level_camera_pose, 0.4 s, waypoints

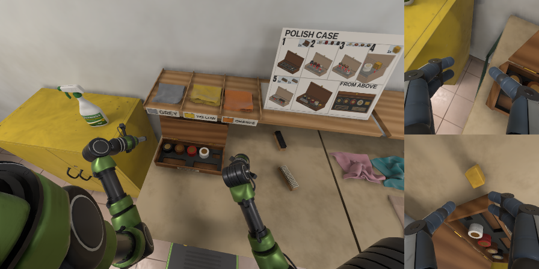R 155 726 332, -1 96 27, -59 21 -78, 52, tips 0 -35 145, 12 34 146, -12 34 147. L -337 661 458, -13 74 66, 98 0 20, 56, tips 0 37 145, 12 -36 147, -12 -36 147. Base. Camera 1631, 0 80 59, 100 0 0
R539681333499596527441521422052t500500500i500500500m500500500 L416665365487574566598500520056t500500500i500500500m500500500 B500500500

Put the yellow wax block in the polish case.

R544684331513597520466524409053 L416665364487574566598500520056t500499500
